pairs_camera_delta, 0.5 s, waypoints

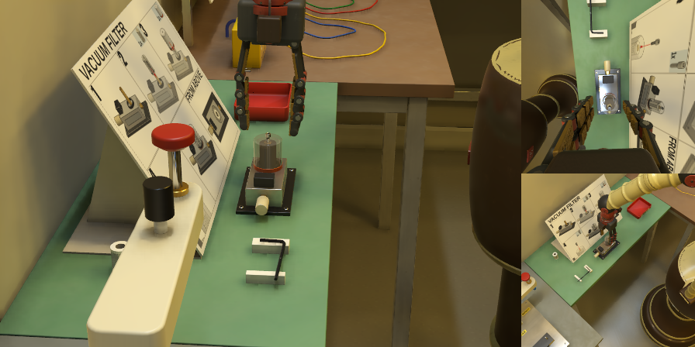R 13 -84 1282, -1 90 44, -99 -6 8, 61. Camera 616, -1 -90 -44

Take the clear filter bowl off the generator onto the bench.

position x=-2 y=-2 z=+17 rotation rx=-0.1 ry=+0.7 rz=-1.4 grip=+5
